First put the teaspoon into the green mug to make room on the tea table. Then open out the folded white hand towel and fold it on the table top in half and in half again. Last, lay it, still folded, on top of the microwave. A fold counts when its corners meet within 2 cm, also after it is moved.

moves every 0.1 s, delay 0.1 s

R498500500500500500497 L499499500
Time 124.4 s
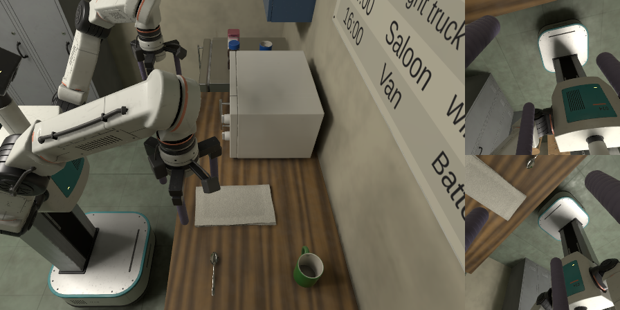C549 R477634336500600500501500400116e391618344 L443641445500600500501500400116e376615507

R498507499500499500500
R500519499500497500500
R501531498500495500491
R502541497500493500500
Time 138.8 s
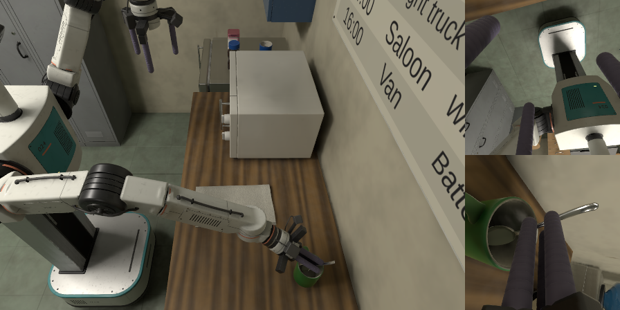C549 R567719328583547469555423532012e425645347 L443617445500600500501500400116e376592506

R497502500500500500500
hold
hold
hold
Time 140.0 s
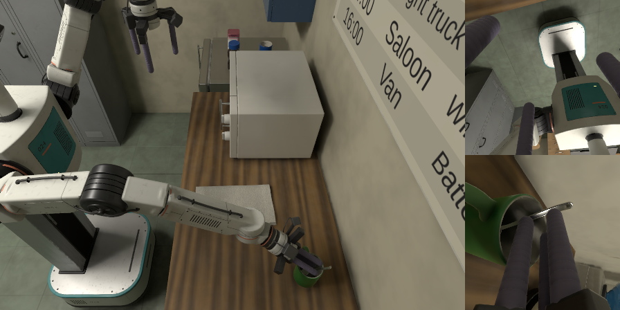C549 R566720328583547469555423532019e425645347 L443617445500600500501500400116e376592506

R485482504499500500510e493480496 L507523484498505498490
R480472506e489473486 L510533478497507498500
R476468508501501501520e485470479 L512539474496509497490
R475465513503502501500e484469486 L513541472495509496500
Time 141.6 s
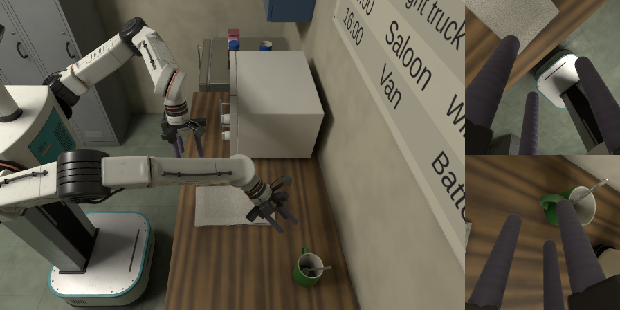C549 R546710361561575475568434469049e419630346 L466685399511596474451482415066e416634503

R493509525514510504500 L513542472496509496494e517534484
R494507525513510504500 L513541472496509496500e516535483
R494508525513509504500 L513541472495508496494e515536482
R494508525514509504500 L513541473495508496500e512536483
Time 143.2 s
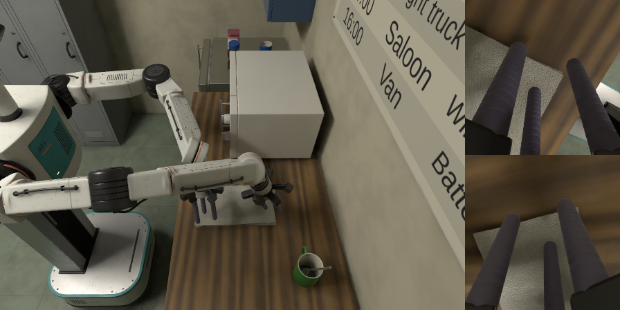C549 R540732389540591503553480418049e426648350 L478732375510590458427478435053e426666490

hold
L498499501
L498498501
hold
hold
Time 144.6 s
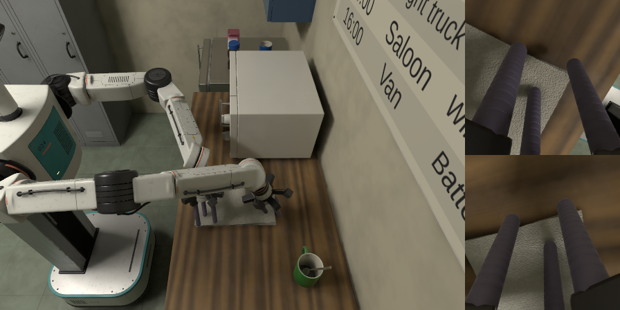C549 R541741389540592503552480417049e428654352 L478741376510590457426478437053e426673490

R496503503 L501504503e500504500
R495503504500500500490 L503503504500500500490
R495504505 L504503504500500500490
R496503505500500501490 L504503504500500500490
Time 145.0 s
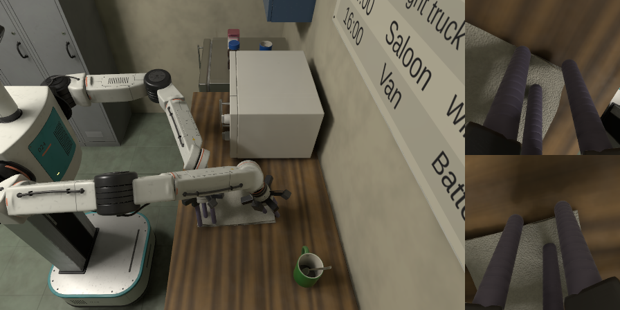C549 R540742390541591503551479417039e427654351 L479742377510590457426478437042e426673491

R495503506500500501490 L504503505500500500490
R496503505500500500490 L503503504500500500490
R495503505500500500490 L504503504500500500490
R496503504500500500490 L503503504500500500490
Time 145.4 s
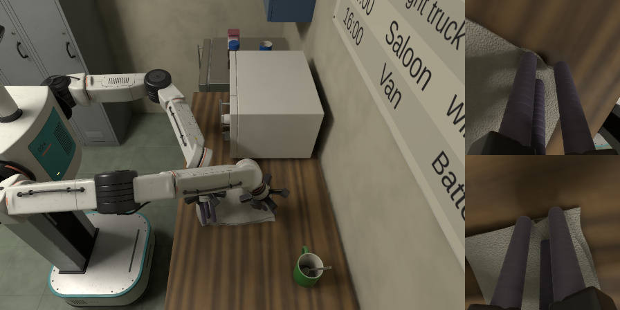C549 R539743392541591503551480417019e427653352 L480743379510590457426478437020e426674492

R497503503500500500490 L502503503501500500490
R498502501500500500494 L500502502501500500493
R498503501500500500494 L500502501500500500495
R498497501500500501495 L500497501500500500495
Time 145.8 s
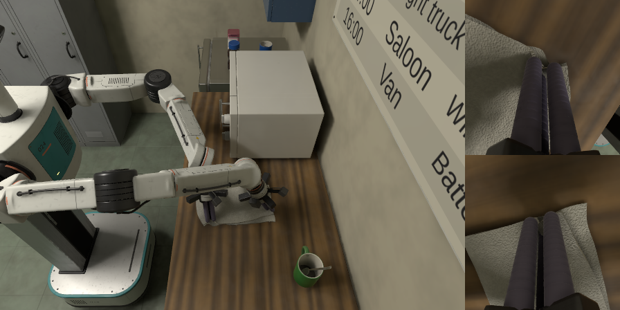C549 R539743393541591503551480416010e427653352 L481743380510590457426478437009e426674492

R498487502500500501495 L499487502500500501495
R498481502500500500495 L499480503
R498478502 L498478503e500493501
R497483502 L497483502e501498500
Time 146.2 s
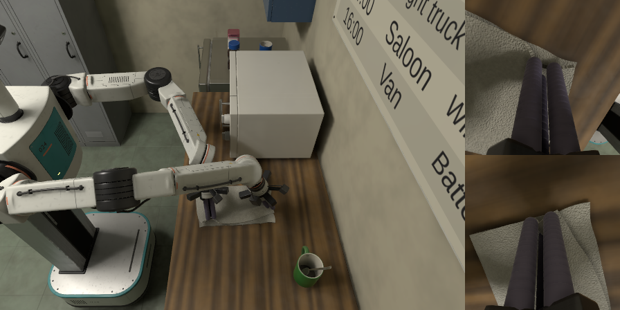C549 R539738394541591503551480416009e426649352 L482737381510590457426478437009e426670493

R498491501 L498493501500500500490
hold
hold
hold
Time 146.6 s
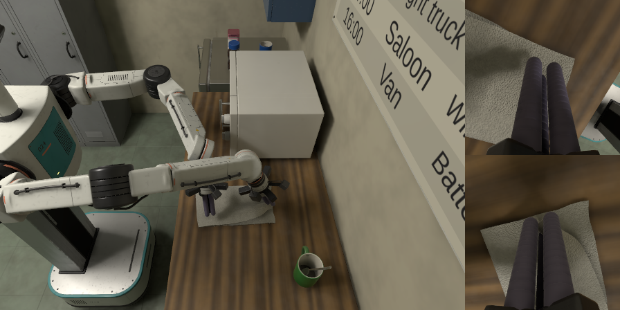C549 R538735394541591503551480416009e426648352 L481735381510590457426478437009e426670493

L499498500
hold
R498499500
hold
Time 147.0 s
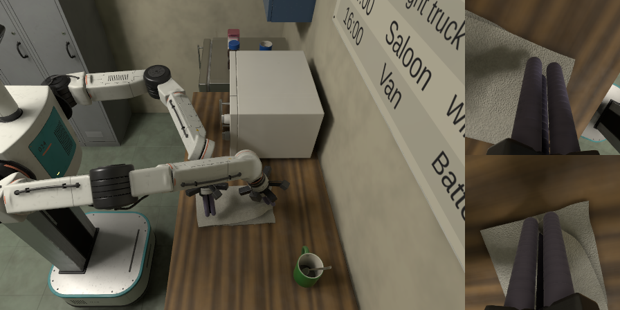C549 R538735394541591503551480416009e426648352 L482735381510590457426478437009e426670493

hold
hold
R498498500
hold
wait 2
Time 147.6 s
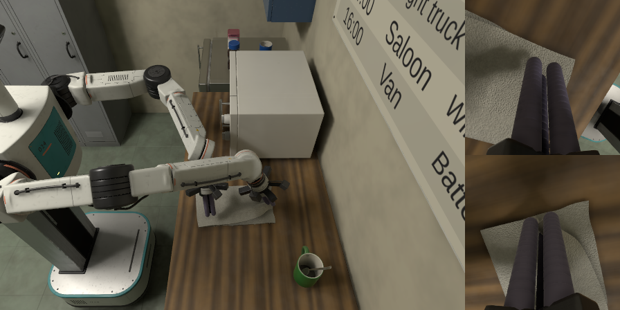C549 R538735394541591503551480416009e426648352 L482735381510590457426478437009e426670493

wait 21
L500499490498499499540
L501501481497498499540
L501508486498498499540
L500515495
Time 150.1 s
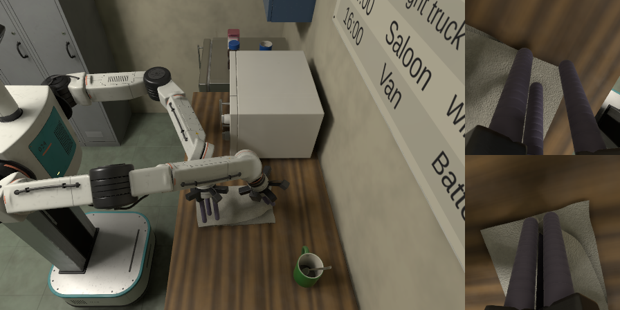C549 R538735394541591503551480416009e426648352 L482736375511588455427477436049e426670490

L498517500e500516497
L499514501500500500491
L501508503
L502503504500500500490
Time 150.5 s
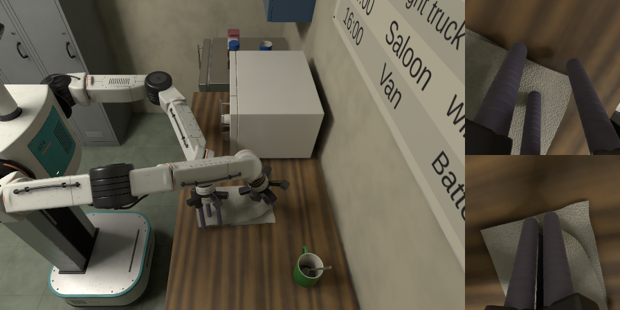C549 R538735394541591503551480416009e426647352 L483742376511588454427476436046e426674490

L503503504500500500490
L504503504500500500490
L503503504500500500490
L503503504500500500490
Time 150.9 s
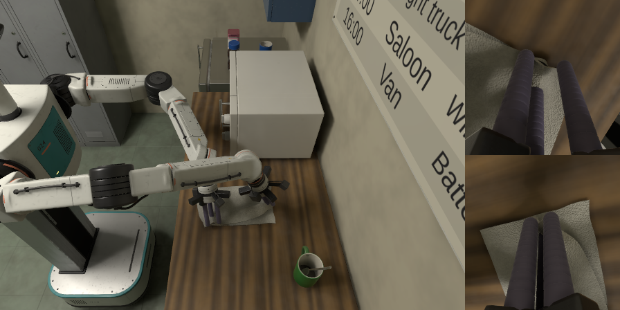C549 R538735394541591503551480416009e426647352 L484742377511588454427476436026e426675490

L503503504500500500490
L503503504500500500490
R499499500 L503503504501500500491
L502503503501500500493
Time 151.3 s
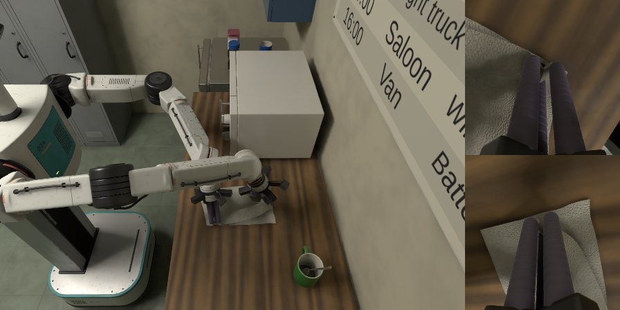C549 R538735394541591503551480416009e426648352 L486743378511588454427476436012e426675490

L501503502500500500494
L500501502500500500495
L499493503501500500495
L499484503501500500495
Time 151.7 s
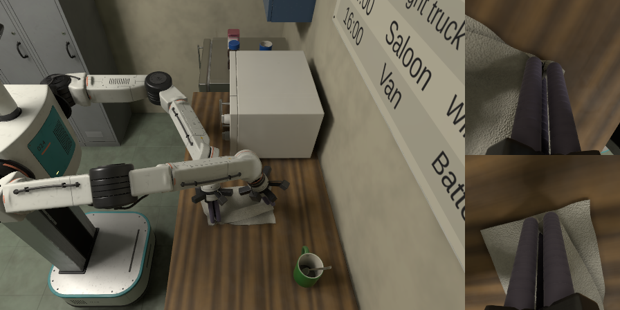C549 R538735394541591503551480416009e426648352 L486742379511588454427476436009e426675491

L499479503500500500495e501493500
L498480503e500494502
L498487501e500498499
L499494500e500500498
